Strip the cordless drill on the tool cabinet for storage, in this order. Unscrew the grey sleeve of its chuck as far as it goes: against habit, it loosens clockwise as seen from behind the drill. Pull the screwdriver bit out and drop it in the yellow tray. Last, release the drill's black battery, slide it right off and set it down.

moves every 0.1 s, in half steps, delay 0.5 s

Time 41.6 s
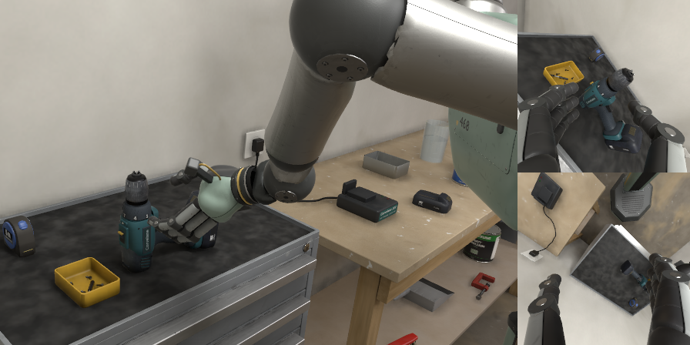C521 R527527531500600500504500400126t500425645i523574647m500574647r477574647e603459542 L475596456421539547522446581075t500547645i523454646m500454647r477454647e519509365

R507490511e494500500 L523450560488526532500
R505490510e493502502 L520456550489522528500
R506494508e493500502 L516466541491518520500
R504496506 L512478527494512513500
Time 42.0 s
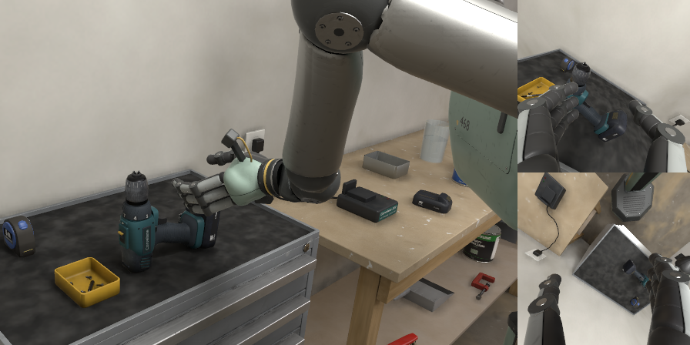C521 R527526536500600500504500400126t500425645i523574647m500574647r477574647e604458541 L483585471425524561553468578076t500547645i523454646m500454647r477454647e520503377

L506486513498506508500
hold
hold
hold
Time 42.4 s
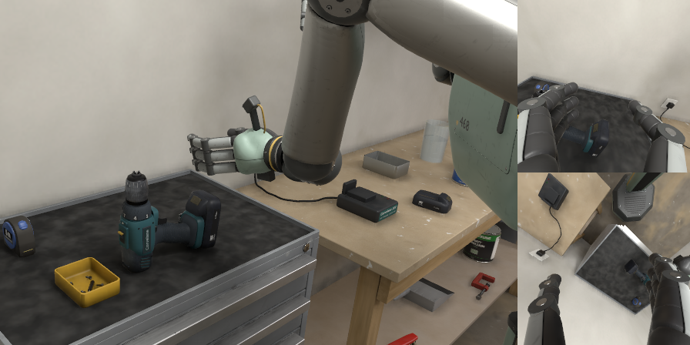C521 R528524538500600500504500400126t500425645i523574647m500574647r477574647e604458541 L487577481431515571570486570076t500547645i523454646m500454647r477454647e523497388

hold
hold
R505498497
R506496496
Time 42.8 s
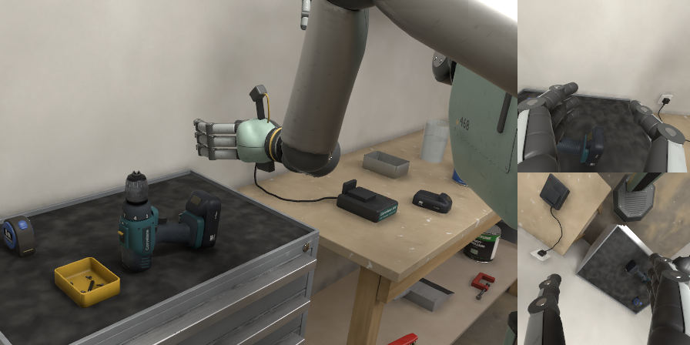C521 R528524539500600500503500400126t500425645i523574647m500574647r477574647e604458541 L488574484434514573573490568076t500547645i523454646m500454647r477454647e524496390

L503498497
hold
hold
hold
